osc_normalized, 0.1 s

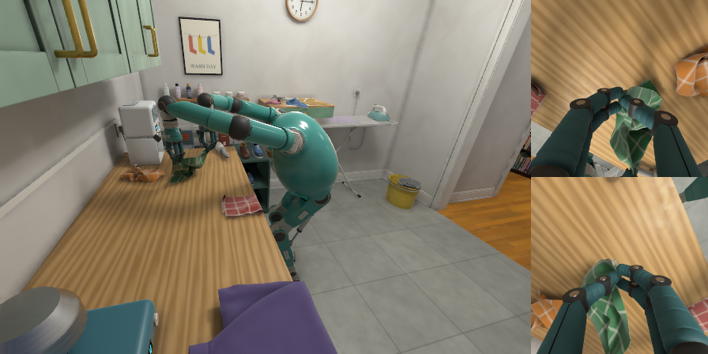R 483 155 1012, 0 0 -100, -93 38 0, 0, tips 0 -8 145, 12 4 146, -12 3 147. L 592 354 1025, 0 0 -100, 79 -62 0, 0, tips 0 9 145, 12 -3 147, -12 -4 146. Base. Camera 257 1335 1433, -5 -89 -44, -100 4 3

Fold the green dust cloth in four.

[-0.050, 0.014, 0.081, 0.001, -0.003, -0.082, 1.00, 0.000, 0.000, 0.000, 0.000, 0.000, 0.000, 0.000, 0.000, 0.000, -0.006, -0.006, 0.078, -0.001, -0.001, -0.025, 1.00, 0.000, 0.000, 0.000, 0.000, 0.000, 0.000, 0.000, 0.000, 0.000, 0.000, 0.000, 0.000]
